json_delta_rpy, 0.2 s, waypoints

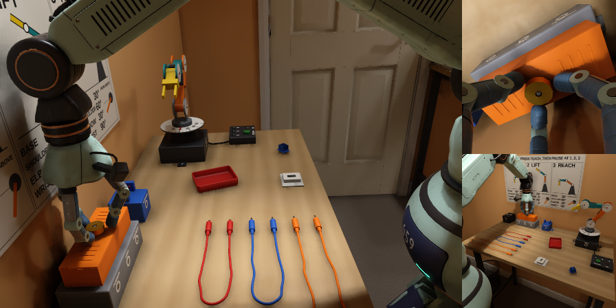R 608 55 104, 0 0 -100, 87 49 0, 33, tips 0 -25 146, 21 13 146, -21 12 146. Base. Camera 371 509 433, 3 -90 -43, -100 0 -6

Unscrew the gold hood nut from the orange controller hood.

{"arm": {"position": {"x": 0.0, "y": 0.0, "z": 0.9}, "rotation": {"roll": 0.0, "pitch": 0.0, "yaw": -14.7}, "grip": 0.24, "thumb": {"thumb_x": 0.0, "thumb_y": 0.5, "thumb_z": 0.0}, "index": {"index_x": 0.9, "index_y": -0.1, "index_z": 0.5}, "middle": {"middle_x": 0.1, "middle_y": 0.0, "middle_z": -0.1}}, "base": {"forward": 0.0, "left": -0.2, "turn_left": 0.0}}
